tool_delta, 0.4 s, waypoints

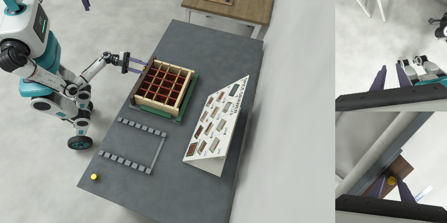R -136 970 868, 93 0 -36, 21 -82 54, 45. L -510 825 1261, 0 100 0, 8 0 -100, 34. Base. Camera 1021, 0 86 51, 100 0 0

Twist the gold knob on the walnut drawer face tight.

R499499500499500448500 B500500500
